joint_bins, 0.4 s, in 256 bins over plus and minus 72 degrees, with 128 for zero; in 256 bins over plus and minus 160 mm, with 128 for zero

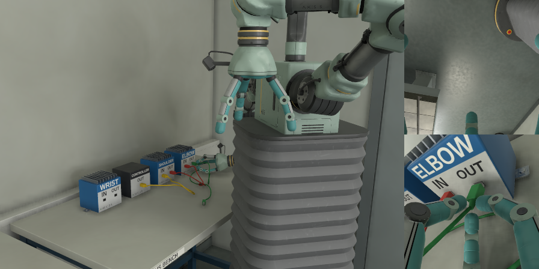R joints -14 68 -81 56 74 100 137, 191 -708 47, 93 -33 -16, -28 -36 -89, 14, tips 0 -15 147, 12 7 146, -14 8 146. L joints 8 121 9 119 -90 109 -96, 299 412 485, 0 0 -100, 0 -100 0, 142, tips 0 82 147, 71 -41 147, -71 -41 147. Torso joints 487. Base. Camera 537 1131 627, -19 -96 -22, -98 19 1

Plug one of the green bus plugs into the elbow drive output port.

128 128 128 128 128 128 128 8 128 132 127 124 126 127 132 126 127 128 128 128 128 128 128 128 255 128 128 128 128 128 128 128 128 128 128 128 128 128
